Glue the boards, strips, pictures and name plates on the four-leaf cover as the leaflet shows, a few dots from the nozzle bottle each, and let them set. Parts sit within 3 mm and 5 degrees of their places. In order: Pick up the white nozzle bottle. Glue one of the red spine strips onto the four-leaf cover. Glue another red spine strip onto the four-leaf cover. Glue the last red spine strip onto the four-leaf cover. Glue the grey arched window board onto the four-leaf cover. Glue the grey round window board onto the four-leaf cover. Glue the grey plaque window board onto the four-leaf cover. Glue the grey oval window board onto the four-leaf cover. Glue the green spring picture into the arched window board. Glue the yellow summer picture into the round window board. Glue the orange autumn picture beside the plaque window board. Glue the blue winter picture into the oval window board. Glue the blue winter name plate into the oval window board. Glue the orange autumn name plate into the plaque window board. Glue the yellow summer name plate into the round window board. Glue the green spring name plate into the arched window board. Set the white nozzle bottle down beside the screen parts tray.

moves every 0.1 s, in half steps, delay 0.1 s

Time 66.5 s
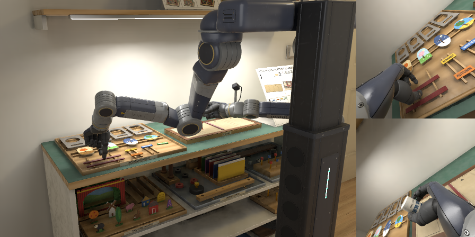C516 R522593605403522487486500599032t515520625i523567626m506568626r490543556l479541551e650590566 L433613536500600499552500415009t515471625i515436625m506456574r490460566l479461560e511583539

L502510499
L502508499
L503506500
hold
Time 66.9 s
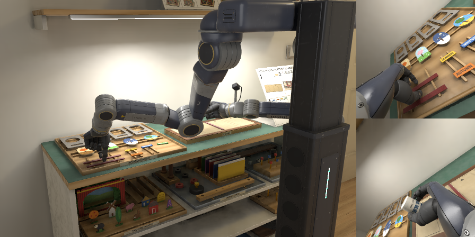C516 R522593605403522487486500599032t515520625i523567626m506568626r490543556l479541551e650590566 L433616536500600499552500415009t515471625i515436625m506456574r490460566l479461560e512584538

L502498499
hold
hold
R502504499
R500510497
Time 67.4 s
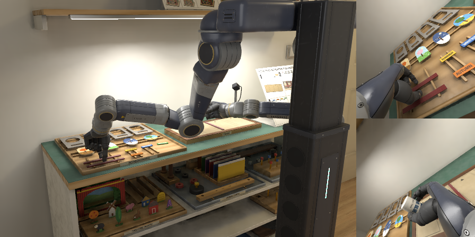C516 R522593605403522487486500599032t515520625i523567626m506568626r490543556l479541551e650590566 L433616536500600499552500415009t515471625i515436625m506456574r490460566l479461560e512584538

R500512497
R502508496
R503504498
hold
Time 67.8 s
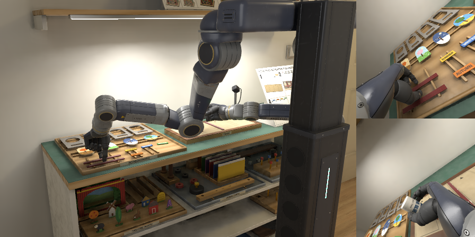C516 R522596605403522487486500599032t515520625i523567626m506568626r490543556l479541551e649590565 L433616536500600499552500415009t515471625i515436625m506456574r490460566l479461560e512584538

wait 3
R502498499
R500490500
R496482505
R490484520
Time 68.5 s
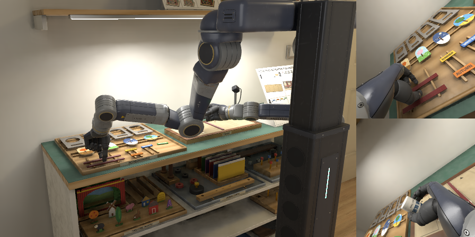C516 R521594605403522486486500599032t515520625i523567626m506568626r490543556l479541551e649590566 L433616536500600499552500415009t515471625i515436625m506456574r490460566l479461560e512584538

R481492534
R475498543
R476500545
R477500539e458510501
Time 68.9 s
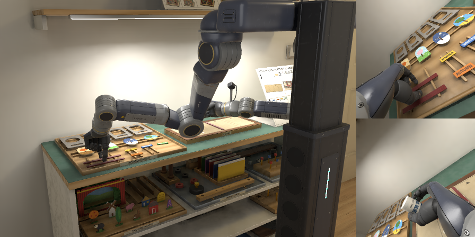C516 R516593613404522486486500599032t515520625i523567626m506568626r490543556l479541551e642592569 L433616536500600499552500415009t515471625i515436625m506456574r490460566l479461560e512584538

R482502533e457512482
R490510520
R498514507t503511498m500496499
R503510500
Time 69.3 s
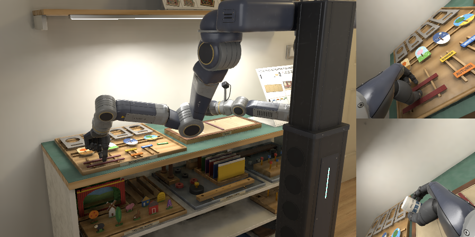C516 R513595619404522486486500599032t515520625i523567626m506568626r490543556l479541551e636594567 L433616536500600499552500415009t515471625i515436625m506456574r490460566l479461560e512583538

hold
hold
hold
hold
R502496499
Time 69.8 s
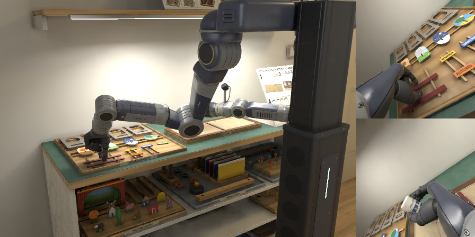C516 R513596619403522487486500599032t516520625i524568626m506568626r490543556l479541551e636594567 L433616536500600499552500415009t515471625i515436625m506456574r490460566l479461560e512583538

R502490499
R503484500t500510498e489504486
R499488506500502500500e470508463
R494494509e452510446
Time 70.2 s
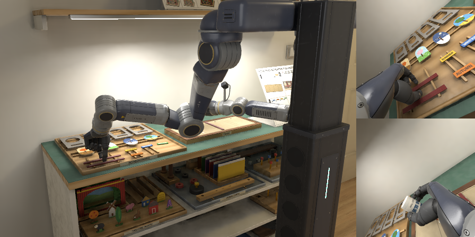C516 R512594620403522487487500599032t515520625i524568626m506568626r490543556l479541551e633595563 L433616536500600499552500415009t515471625i515436625m506456574r490460566l479461560e512584538

R497502510499500498500e444506437
R497502510
R492496513503500500500e434496447
R490496520504500502500
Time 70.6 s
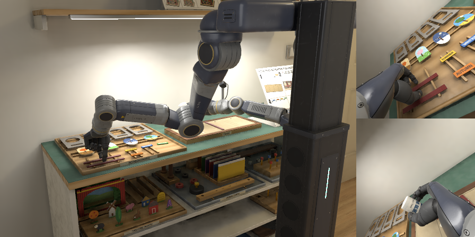C516 R511594623403523487487501599032t515520625i524568626m506568626r490543556l479541551e619595550 L433616536500600500552500415009t515471625i515436625m506456574r490460566l479461560e512584538

R489504516
R498510511
R501510502
R504506499
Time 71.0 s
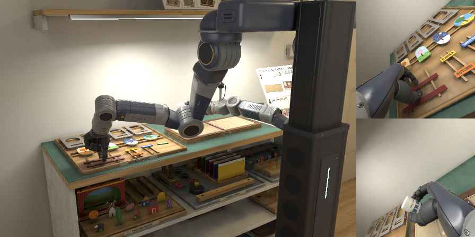C516 R509595626403522487487500599032t515520625i524568626m506568626r490543556l479541551e615595550 L433616536500600499552500415009t515471625i515436625m506456574r490460566l479461560e512584538

hold
hold
hold
R502498499
R502494499
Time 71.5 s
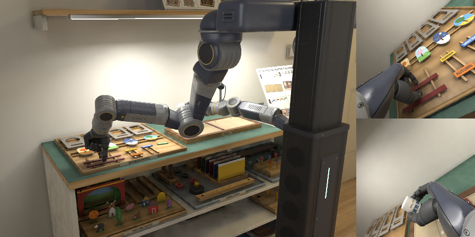C516 R509596626403522487487500599032t515520625i524568626m506568626r490543556l479541551e615595550 L433616536500600499552500415009t515471625i515436625m506456574r490460566l479461560e512584538

R503488498
R503484498
R502484499
R502488499
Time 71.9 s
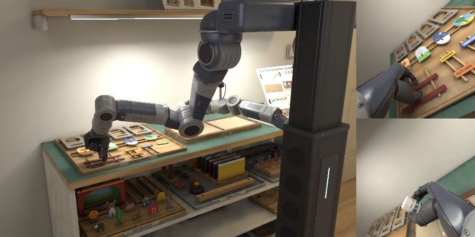C516 R509594626403523487487500599032t515520625i524568626m506568626r490543556l479541551e614595549 L433616536500600500552500415009t515471625i515436625m506456574r490460566l479461560e512584538

hold
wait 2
Lt500494500i501505500
hold
Lt500494500i501505500
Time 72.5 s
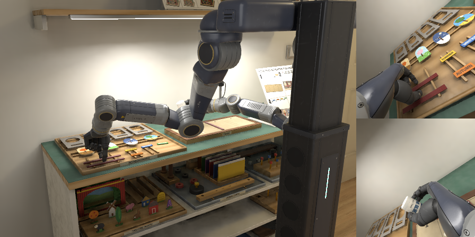C516 R509593626403522487487500599032t515520625i524568626m506568626r490543556l479541551e613594549 L433616536500600500552500415008t515470625i515437626m506456574r490460566l479461560e512584538

Lt500494500i500505500
Lt500495500i500505500
Lt500497499i500503499
Lt500494497i501506497m500500497r500500497l500500498
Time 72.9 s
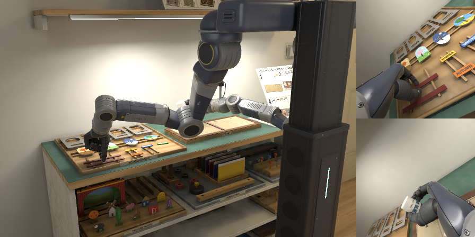C516 R509593626403523487487500599032t515520625i524568626m506568626r490543556l479541551e613594549 L433616536500600500552500415000t515464625i516441626m506456574r490460566l479461560e512583538

hold
Lt500491498i501508498m500500497r500500497l501500497
Lt501491498m500500497r500500497l501499497
hold
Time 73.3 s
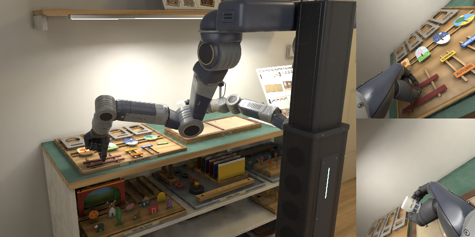C516 R509593626403523487487500599032t515520625i524568626m506568626r490543556l479541551e613594549 L433616536500600500552500415000t515464625i516442625m506456571r490460563l479461557e512583538

Lm500500497r500500497l500500498
Lm500500497r500499498l500499498
hold
hold
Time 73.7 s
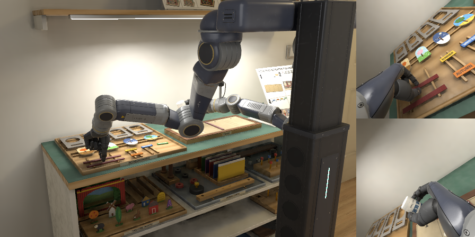C516 R509593626403523487487500599032t515520625i524568626m506568626r490543556l479541551e613594549 L433616536500600499552500415000t515463625i516442626m506456568r490459560l479460554e512583538

L502494499
L502490499
L503484500
L503480500
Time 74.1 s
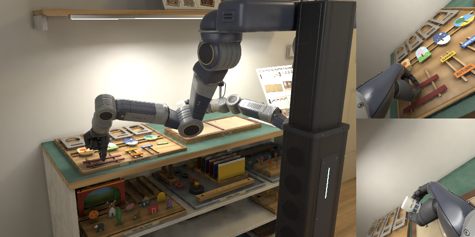C516 R509593626403523487487500599032t515520625i524568626m506568626r490543556l479541551e613594549 L433614536500600500552500415000t515460624i516446625m506456567r490459560l479459554e511583538

L502480499m500500499r500499499
L502480499
L502498499t499502501i500499501m500500507r500501506l500502506
Lt499500501i500501501
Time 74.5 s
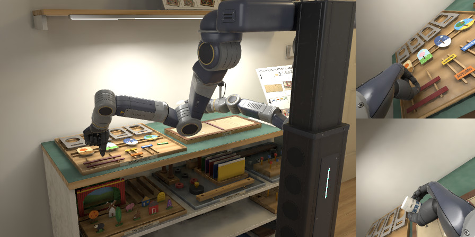C516 R509593626403523487487500599032t515520625i524568626m506568626r490543556l479541551e613594549 L433611536500600500552500415000t516457623i517448624m506456566r490458559l479459554e510582539

Lm500500507l500501505
Lt500499500m500500502
Lt501495498i501506498m500500498r500500498l500499498
Lt501494498m500500497l501500498
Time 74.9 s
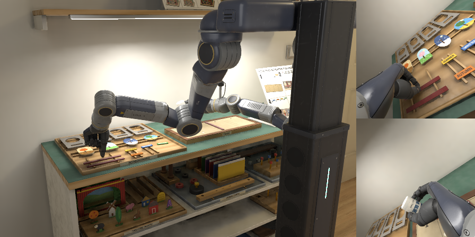C516 R509593626403523487487500599032t515520625i524568626m506568626r490543556l479541551e613594549 L433612536500600500552500415000t515458624i517448625m506456574r490460565l479461559e510583539

L503498498501500502500t500497499i500503499
L505498496505500504500t500505500i499495500m500500501r500500501l501500500
L505498496509500506500t500512500i499489500m500500503r500500502l500500502
L505500496509500506500t500513501i498488500
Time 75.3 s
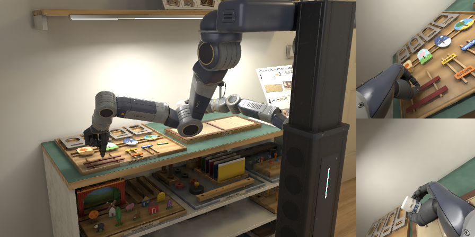C516 R509593626403523487487500599032t515520625i524568626m506568626r490543556l479541551e613594549 L433612536498600502552503415000t515459624i516447625m506456572r490460564l479461558e511583538

L503500498
L502498499r500500501
Li500498500
hold
hold
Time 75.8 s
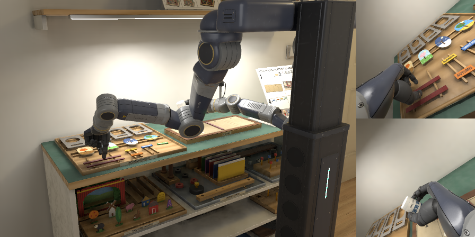C516 R509593626403523487487500599032t515520625i524568626m506568626r490543556l479541551e613594549 L433612536496600505552506415009t515471625i515436625m506456574r490460566l479461560e512584538

L503502500
L503508500
L503512498
L503512498
L503510498
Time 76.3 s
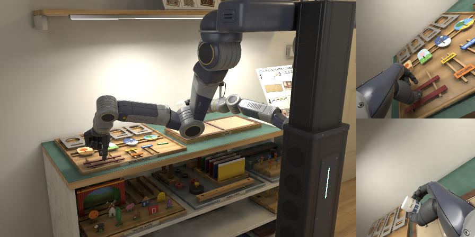C516 R509593626403523487487500599032t515520625i524568626m506568626r490543556l479541551e613594549 L433614536496600505552506415010t515471625i515436625m506456574r490460566l479461560e512584537

L503508500
L503504500
hold
hold
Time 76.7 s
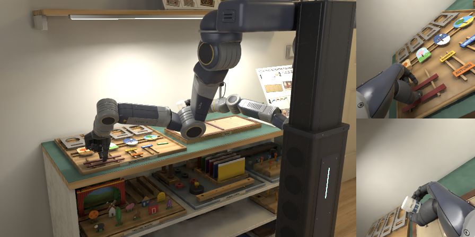C516 R509593626403523487487500599032t515520625i524568626m506568626r490543556l479541551e613594549 L433616536496600505552506415010t515471625i515436625m506456574r490460566l479461560e513585536

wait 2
L502500499
hold
L503500498
L503500498
L503500500
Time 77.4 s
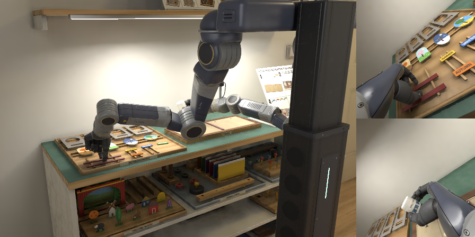C516 R509593626403523487487500599032t515520625i524568626m506568626r490543556l479541551e613594549 L433616536496600505552506415010t515471625i515436625m506456574r490460566l479461560e513585536

L503500500
L502502499
L502498499
hold
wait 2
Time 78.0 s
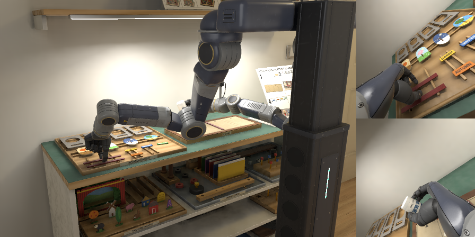C516 R509593626403523487487500599032t515520625i524568626m506568626r490543556l479541551e613594549 L433616536496600505552506415010t515471625i515436625m506456574r490460566l479461560e513585536

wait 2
Lt500494499i500503500
Li500504500
Lt500494500
Lt500496500i500504500
Lt500497500i501504500
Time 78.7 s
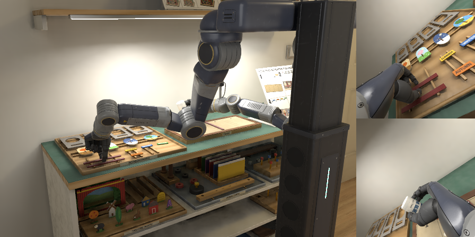C516 R509593626403523487487500599032t515520625i524568626m506568626r490543556l479541551e613594549 L433616536496600505552506415003t515466624i515439625m506456574r490460566l479461560e513585536

Lt500496500i501505500
Lt500497499i500503499m500500499r500500499
Lt500496498i500503498m500500497r500500497l500500498
Lt501493498i501506498
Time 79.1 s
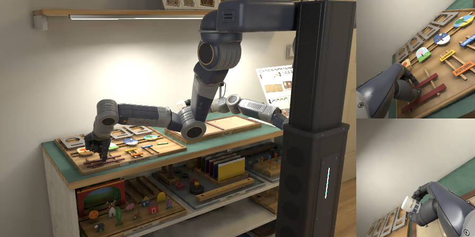C516 R509593626403523487487500599032t515520625i524568626m506568626r490543556l479541551e613594549 L433616536496600505552506415001t515464625i516441626m506456574r490460566l479461560e513585536

Lm500500497r500500497l500500497
Lt501494499m500500497r500499498
hold
Lm500500498r500499498l500499498
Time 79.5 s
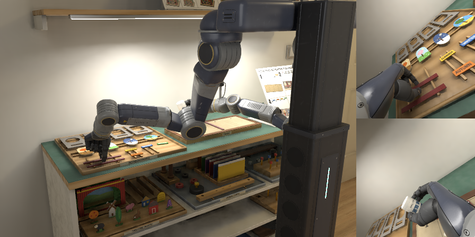C516 R509593626403523487487500599032t515520625i524568626m506568626r490543556l479541551e613594549 L433616536496600505552506415000t515463625i516441626m506456569r490459562l479461556e513585536

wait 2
L502494499
L502490499
L503488500
L503486500
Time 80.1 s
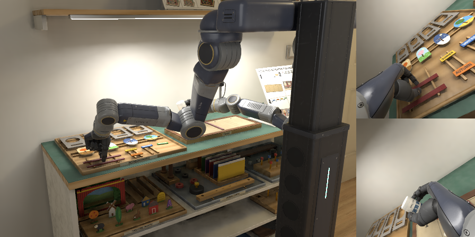C516 R509593626403523487487500599032t515520625i524568626m506568626r490543556l479541551e613594549 L433615536496600505552506415000t515464625i516442626m507456569r490459561l478460555e513585536

L502484499
L502486499
L503490500
hold
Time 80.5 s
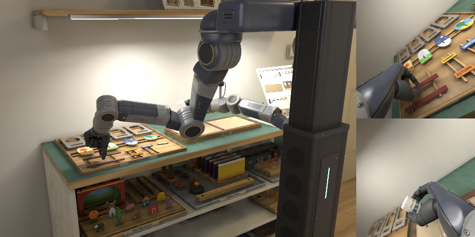C516 R509593626403523487487500599032t515520625i524568626m506568626r490543556l479541551e613594549 L433613536496600505552506415000t515464625i516442626m507456569r490459561l478460555e512584537

hold
hold
R510488500 L511492512500504500500
R520478500500502500500 L519486526500508500500
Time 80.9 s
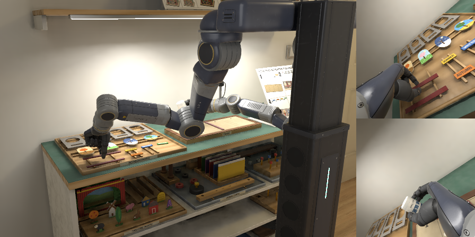C516 R509592626403522487487500599032t515520625i524568626m506568626r490543556l479541551e614594549 L434612537496600505551506414000t515464625i516442626m507456569r490459561l478460555e512584537

R534470499500504500500 L530478540500512500500
R544468499498504501500e566506536 L537474550499514498500
R544474502500506500500 L535476547499514498500
R540484500501506502500 L529478539500512500500
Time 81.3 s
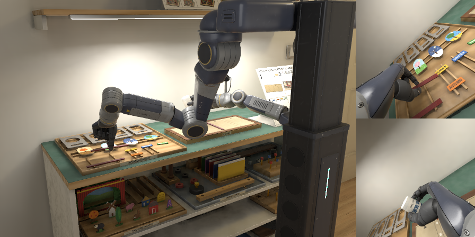C516 R516587626403523490490500599032t515520625i524568626m506568626r490543556l479541551e622595552 L439608545498600505544505410000t515464625i516442626m507456569r490459561l478460555e516585538

R536488495500506503500 L525480534500510500500
R541492495498506501500 L527480537499512498500e512494513
R550494493500508500500 L534476549499516498500
R560498493500510500500 L541476559500520500500
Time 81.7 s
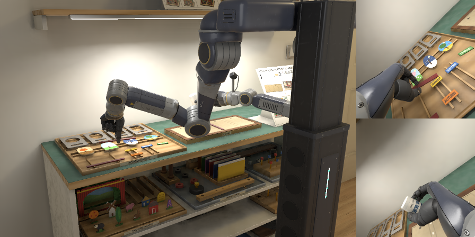C516 R524584626403523495495500600032t515520625i524568626m506568626r490543556l479541551e638594561 L445603554498600504535504406000t515464625i516442626m507456569r490459561l478460555e519584540

R565498494498512501500 L551482559500526500500
R567496493498512501500 L558488554499530498500e524502505
R565496494500510500500 L557496547500530500500
R562498494500510500500 L558502544500532500500
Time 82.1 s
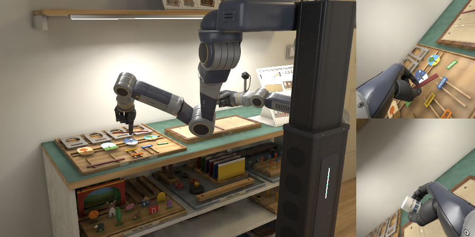C516 R541584626403522505505500600032t515520625i524568626m506568626r490543556l479541551e653589555 L458600568499600504513504401000t515464625i516442626m507456569r490459561l478460555e525585541

R562496494500512500500 L559502543500532500500
R561496495500512500500 L558502544500532500500e520502503
R561496495501510502500 L557502543500532500500
R561496495501510502500 L558500544502534499500
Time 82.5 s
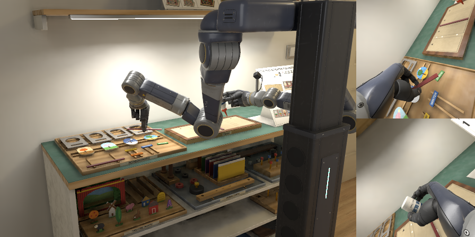C516 R554583625403522514514500599032t515520625i524568626m506568626r490543556l479541551e660583544 L471601578500600503488503401000t515464625i516442626m507456569r490459561l478460555e530586540

R564496495500512500500 L558500544500532497500
R562496494500512500500 L557502543500532500500
R562496494500512500500 L558502542500532500500
R564496495500512500500 L558502542500532500500e514492509
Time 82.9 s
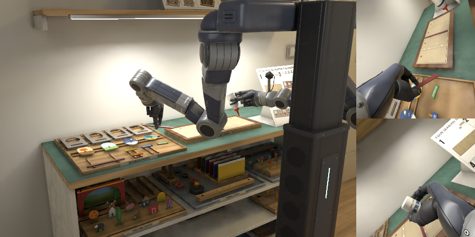C516 R568583625405522523523500597032t515520625i524568626m506568626r490543556l479541551e664576531 L484602588501600503464503407000t515464625i516442626m507456569r490459561l478460555e532586540

R564496495500510500500 L558500544500532500500
R562496496500512500500 L558500544500532500500
R562498496500514500500 L558502544500532500500
R561496495501516502500 L558504544502532499500
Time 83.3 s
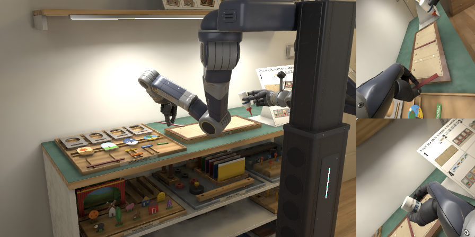C516 R582582624408522531532500595032t515520625i524568626m506568626r490543556l479541551e665568520 L497602598501600502442502419000t515464625i516442626m507456569r490459561l478460555e535584543

R562496496501516502500 L561508545502532499500
R562496499500518500500 L562514544500530500500
R562496499500518500500 L563522541500528500500e517492510
R559496499500518500500 L563526535500526500500
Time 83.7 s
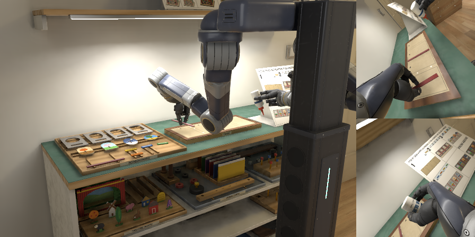C516 R596581625413522544545500589032t515520625i524568626m506568626r490543556l479541551e661561509 L510606608502600501424502435000t515464625i516442626m507456569r490459561l478460555e537582545

R556496498500516500500 L558526532502522499500
R546496498500514500500 L547522527502518499500t502494499
R533496498500510500500 L534516519502514499500
R523498498502506499500 L524508512501508502500
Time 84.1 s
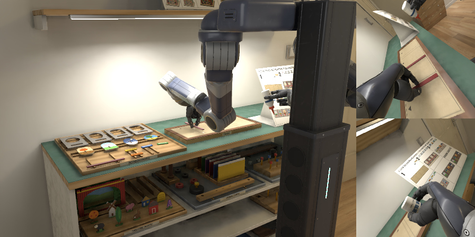C516 R607581625418522552554501584032t515520625i524568626m506568626r490543556l479541551e657557503 L521611615502600501416502446000t516464625i516442626m507456569r490459561l478460555e539581546

L511502504501504502500
R503500498500502500500 L502500499
hold
hold
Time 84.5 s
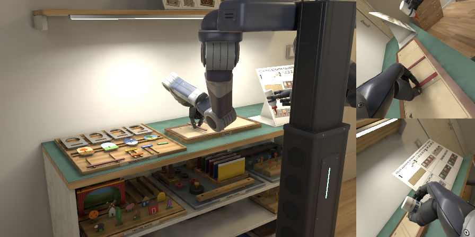C516 R608581625419522554555500583032t515520625i524568626m506568626r490543556l479541551e656557503 L523611615502600501415502448000t516463625i516442626m507456569r490459561l478460555e540581546

hold
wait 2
R498498497
L498498497
R498498497
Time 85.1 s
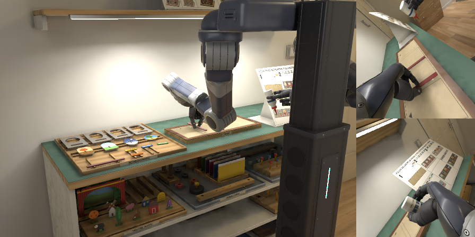C516 R608581625419522554555500583032t515520625i524568626m506568626r490543556l479541551e656557503 L522611615502600501415502448000t516463625i516442626m507456569r490459561l478460555e540581546

hold
L500500497
hold
L500500497
L500502497
L500506497500502500500
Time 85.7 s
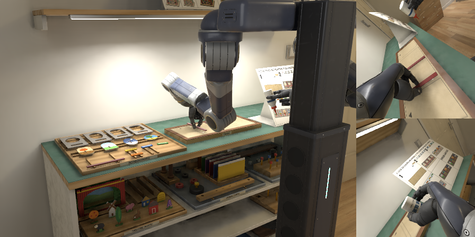C516 R608581625419522554555500583032t515520625i524568626m506568626r490543556l479541551e656557502 L522611615502600501415502448000t516463625i516442626m507456569r490459561l478460555e540582546

L500506497
L499504498t499494498i500505499
L500504500500502500500
hold
